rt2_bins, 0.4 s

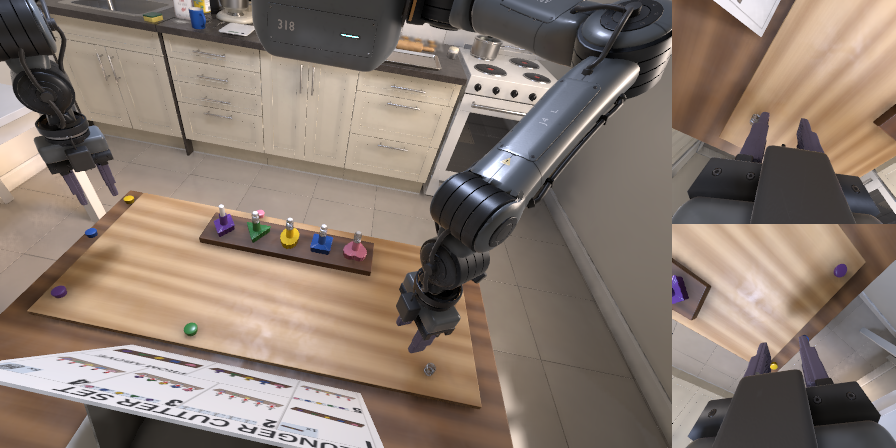R 398 -369 158, 0 0 -100, 77 -64 0, 42. L 518 280 84, 0 0 -100, -91 -42 0, 42. Base. Camera 828 133 604, -73 -4 -69, -16 98 11

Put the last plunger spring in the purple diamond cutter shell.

0 128 128 128 128 128 128 140 149 164 113 128 128 128 142 128 128 128
